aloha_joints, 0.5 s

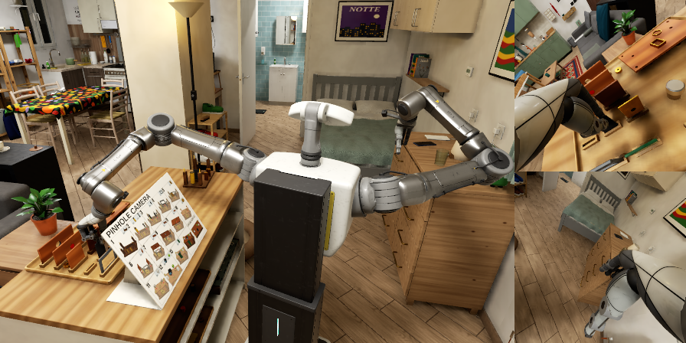R joints 76 70 -31 111 -103 102 -129, 546 -237 327, 0 0 -100, 100 0 0, 104, tips 9 -10 133, 25 112 135, 7 113 135, -11 113 131. L joints 87 111 112 91 -73 -64 -88, -273 679 75, 2 -7 -100, 26 -96 7, 0, tips 17 -43 134, 18 -56 135, 7 -48 77, -11 -43 69. Torso joints 697. Base. Camera -877 -262 808, 81 40 -42, 44 -90 0
[1.525, 1.943, 1.963, 1.585, -1.267, -1.119, -1.534, 0.00, 0.017, -0.043, 0.134, 0.018, -0.056, 0.135, 0.007, -0.048, 0.077, -0.011, -0.043, 0.069, 1.318, 1.230, -0.534, 1.932, -1.790, 1.781, -2.251, 1.00, 0.009, -0.010, 0.133, 0.025, 0.112, 0.135, 0.007, 0.113, 0.135, -0.011, 0.113, 0.131, 0.697, 0.000, 0.000, 0.000]

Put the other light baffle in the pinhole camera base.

[1.466, 1.894, 1.887, 1.589, -1.289, -1.236, -1.448, 0.00, 0.021, -0.074, 0.118, 0.025, -0.025, 0.117, 0.007, -0.048, 0.071, -0.011, -0.044, 0.063, 1.318, 1.230, -0.534, 1.932, -1.790, 1.780, -2.251, 1.00, 0.009, -0.010, 0.133, 0.025, 0.112, 0.135, 0.007, 0.113, 0.135, -0.011, 0.113, 0.131, 0.697, 0.000, 0.000, 0.000]
